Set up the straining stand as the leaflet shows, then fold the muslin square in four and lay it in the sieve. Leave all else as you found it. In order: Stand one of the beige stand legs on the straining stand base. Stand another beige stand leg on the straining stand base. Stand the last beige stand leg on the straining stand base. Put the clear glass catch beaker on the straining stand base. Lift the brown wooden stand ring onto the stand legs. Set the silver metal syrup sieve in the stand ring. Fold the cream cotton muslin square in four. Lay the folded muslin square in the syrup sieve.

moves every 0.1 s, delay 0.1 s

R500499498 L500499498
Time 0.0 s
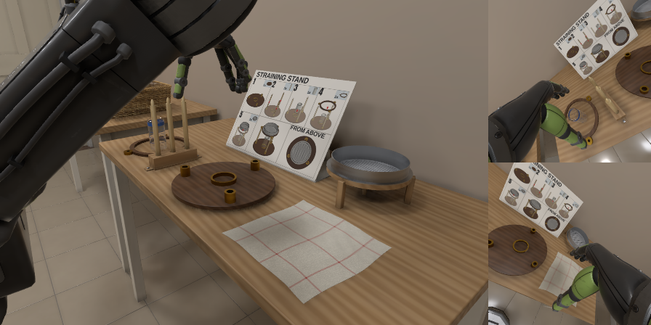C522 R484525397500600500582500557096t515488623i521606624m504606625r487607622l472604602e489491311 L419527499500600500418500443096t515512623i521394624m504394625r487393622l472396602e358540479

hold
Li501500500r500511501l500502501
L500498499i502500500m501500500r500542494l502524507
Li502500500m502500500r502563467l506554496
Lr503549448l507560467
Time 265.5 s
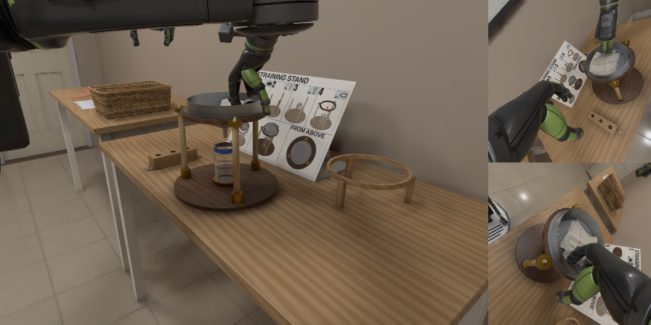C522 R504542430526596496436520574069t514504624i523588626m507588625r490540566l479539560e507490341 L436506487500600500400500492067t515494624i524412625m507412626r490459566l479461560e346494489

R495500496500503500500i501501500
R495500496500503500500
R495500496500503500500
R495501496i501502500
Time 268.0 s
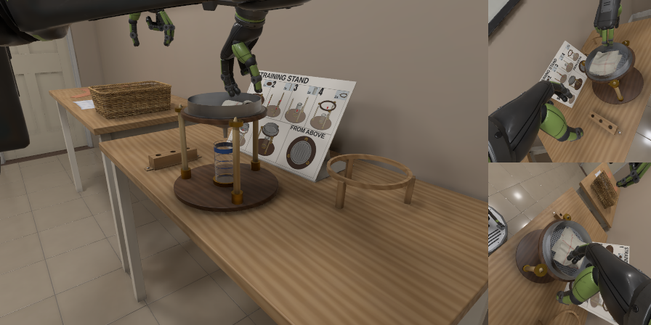C522 R500528428526596495441520578070t514504624i524589626m507588625r490540566l479539560e507483339 L436506487500600500400500492067t515494624i524412625m507412626r490459566l479461560e346494489

R500490498e498492502
R500494498
hold
hold
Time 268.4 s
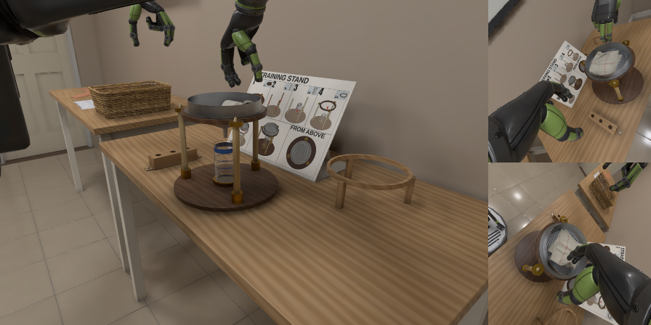C522 R500524428526596494441520578070t515504624i524589626m507588625r490540566l479539560e506480339 L436506487500600500400500492067t515494624i524412625m507412626r490459566l479461560e346494489

hold
hold
R500497495500502501500t501489500i500512500m500512500 L498499500500499500500t500512500i500488501m500488500
R500494490500505502500t501484499i500513500m500518500 L496499501t500518499i500482500m500481500
R501492485501508503500 L493499502500498500500
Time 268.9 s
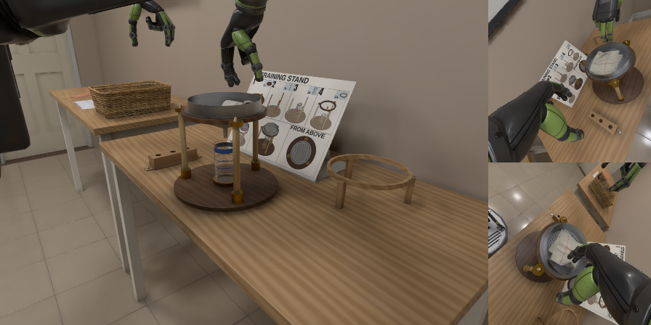C522 R500523427525597494443520580084t515497624i524597626m507596625r490540566l479539560e506480338 L436506488500600500400500491082t515502625i524404626m507405626r490459566l479461560e346494489

R502490482502511503500t500494499i500506499 L492498503500497500500
R503488478502513504500 L491498504500496500500
R504487474502513505500 L490499505500496500500
R504488470502514505500 L490499506501496500500
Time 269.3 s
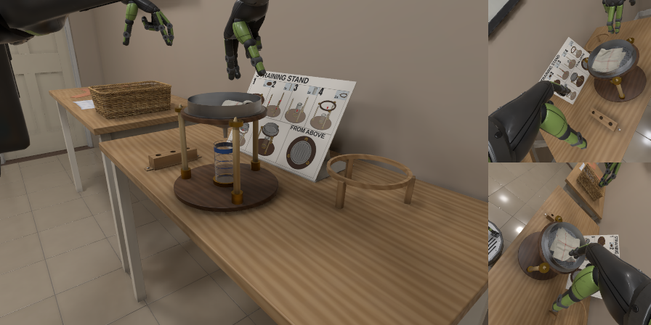C522 R501519419519598493456515589096t515488623i524604625m507606625r490540566l479539560e507479330 L432506490500600499401500486096t515512623i524396625m507394626r490459566l479461560e343494488

R503489469502514505500 L490498506501496500500
R502490471502514504500 L490498505500497500500
R501492474502515503500e497495472 L489499505500497500500
R500493477502515502500 L490499505500496500500
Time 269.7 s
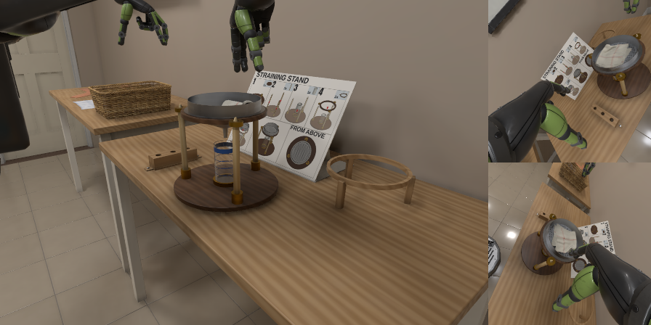C522 R502515407511599493475510596096t515488623i524604625m507606625r490540566l479539560e507479315 L428506493500600500402500481096t515512623i524396625m507394626r490459566l479461560e339494487

R501493478502515502500 L490499506500496500500
R501494476502515503500 L489500506500496500500
R501493474502515502500 L489499505500496500500
R500494473502514502500 L490499504500496500500
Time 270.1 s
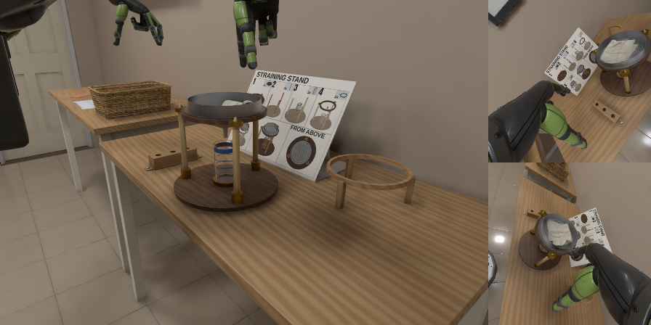C522 R502513397506600495497506600096t515488623i524605625m507606625r490540566l479539560e505477303 L424506496500600500403500475096t515512623i524396625m507394626r490459566l479461560e334493485

R501494473502514502500 L490499505500496500500
R502494472502515502500 L490499506500496500500
R501494472503515502500 L490499506500496500500
R500495476502513502500 L491499505501497500500
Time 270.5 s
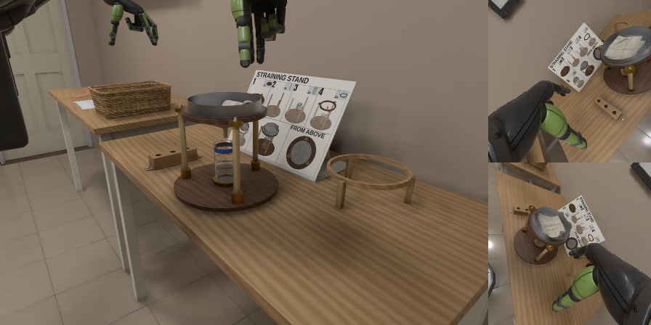C522 R503510386502600497519502598096t515488623i524605625m507606625r490540566l479539560e501479291 L419506499500600499405500469096t515512623i524396625m507394626r490459566l479461560e330493483

R500496480501510501500 L493499503501497500500
R499497486501507501500 L495500502
R499497491501505501500 L496500502500499500500
R500498495
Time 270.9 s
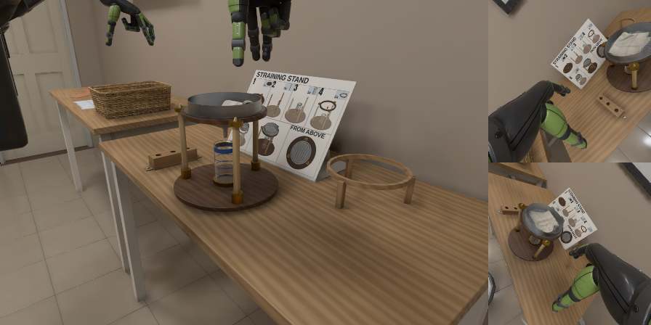C522 R503509379500600499532500595096t515488623i524605625m507606625r490540566l479539560e497480283 L417506500500600500406500466096t515512623i524396625m507394626r490459566l479461560e328492481

R500499497
hold
hold
hold
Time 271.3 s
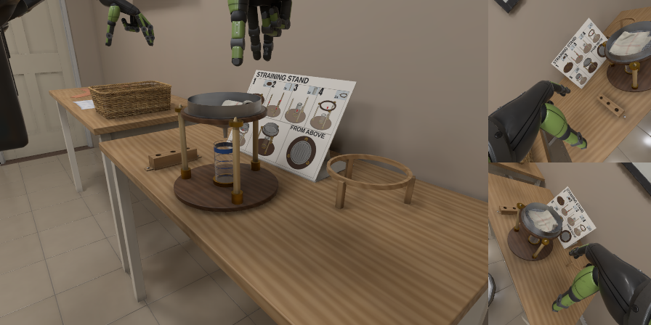C522 R503509378500600500534500594096t515488623i524605625m507606625r490540566l479539560e497481282 L416507501500600500406500466096t515512623i524396625m507394626r490459566l479461560e327492481

hold
hold
hold
hold
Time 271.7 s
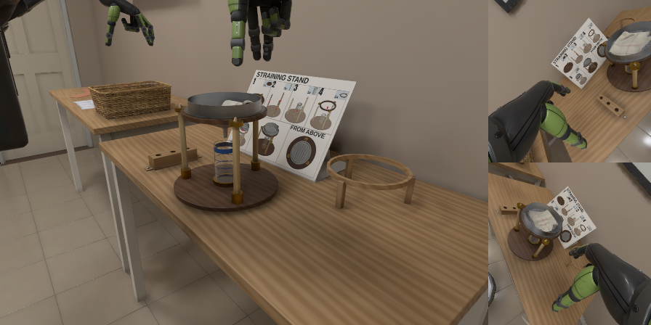C522 R503509378500600500534501594096t515488623i524605625m507606625r490540566l479539560e497481282 L416507501500600500406500466096t515512623i524396625m507394626r490459566l479461560e327492481

done
